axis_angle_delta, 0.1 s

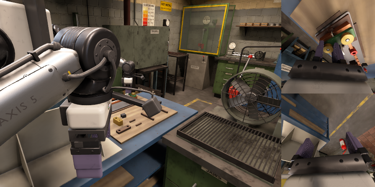R 346 -357 299, 0 0 -100, 0 -100 0, 94. L 389 516 83, -1 0 -100, -6 -100 0, 27. Base. Camera 411 -615 510, 5 93 -37, 100 -5 3

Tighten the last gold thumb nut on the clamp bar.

right position: 0.0 0.0 0.0
left position: 0.0 0.0 0.2; rotation: 0.20 0.61 0.76 0.1; gripper: 4.2
base: 0.0 0.0 0.0
